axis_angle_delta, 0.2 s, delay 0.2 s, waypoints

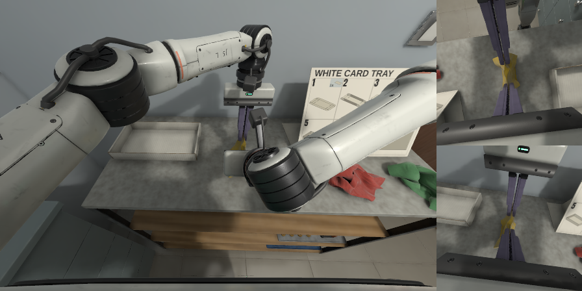R 420 -79 1002, 70 -2 -72, -3 -100 0, 3. L 500 -80 999, -15 0 -99, 2 100 -1, 4. Base. Head 0 49. Camera 148 0 1352, 66 0 -75, 0 -100 0

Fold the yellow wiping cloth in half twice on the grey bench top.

right position: 0.3 -0.1 1.5; rotation: 0.95 -0.15 -0.28 0.3; gripper: 0.0
left position: 0.1 -0.1 1.5; rotation: 0.41 0.73 0.55 0.5; gripper: 0.0
base: 0.0 0.0 0.0
head: 0.2 -0.1
